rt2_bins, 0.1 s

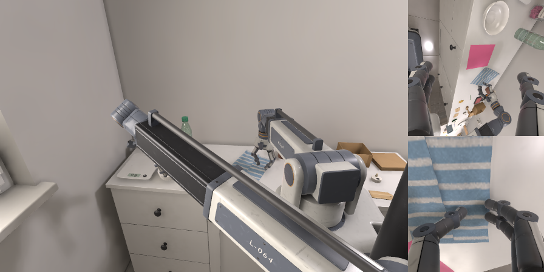R 163 -614 830, 0 -1 -100, -90 43 -1, 26, tips 0 -22 145, 12 21 146, -12 21 146. L 521 -327 1039, -21 -52 -83, 23 -85 47, 126, tips 0 75 145, 12 -74 147, -12 -74 147. Camera 242 363 1478, 18 -87 -46, -98 -18 -5

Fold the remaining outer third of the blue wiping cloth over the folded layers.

0 128 128 123 128 128 128 201 128 128 128 128 128 128 128 128 128 128 128 128 128 128 128 0 128 128 128 128 128 128 128 128 128
